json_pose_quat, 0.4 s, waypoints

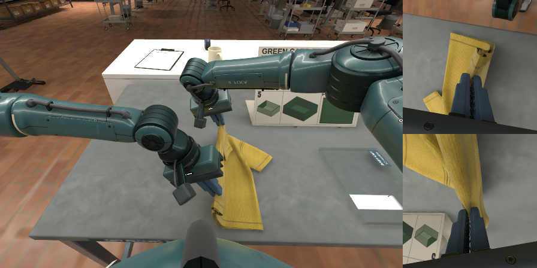R 568 -62 115, 27 -36 -89, 10 93 -35, 4. L 323 -32 114, -5 -50 -87, 9 86 -50, 3. Base. Head 0 43. Camera 112 0 491, 73 0 -69, 0 -100 0
{"right": {"position": [0.568, -0.062, 0.115], "rotation": [0.144, 0.023, 0.972, -0.182], "gripper": 0.004}, "left": {"position": [0.323, -0.032, 0.114], "rotation": [0.013, -0.049, -0.965, 0.259], "gripper": 0.003}, "base": [0.000, 0.000, 0.000], "head": [-0.002, 0.758]}

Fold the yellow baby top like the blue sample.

{"right": {"position": [0.570, -0.016, 0.072], "rotation": [0.174, 0.016, 0.967, -0.187], "gripper": 0.002}, "left": {"position": [0.327, 0.014, 0.070], "gripper": 0.001}}
